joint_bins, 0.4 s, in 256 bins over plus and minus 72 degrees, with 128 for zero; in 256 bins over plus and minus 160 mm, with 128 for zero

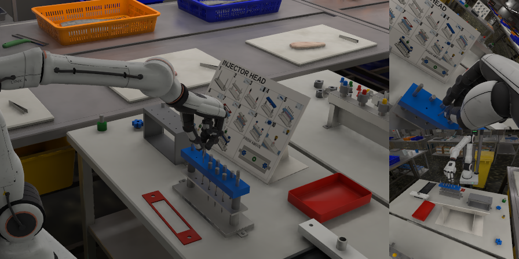R joints 20 -15 117 1 40 -27, 562 -129 1054, 12 -2 -99, 98 -18 13, 0, tips 22 56 177, 34 75 179, 9 77 178, -15 60 81, -31 59 74. Torso joints 401. Base. Camera -425 -1088 1811, 62 63 -46, 72 -69 4

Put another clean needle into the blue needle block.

128 129 133 131 121 128 0 128 128 128 128 128 128 128 128 128 128 128 128 128 128 128 128 128 128 128
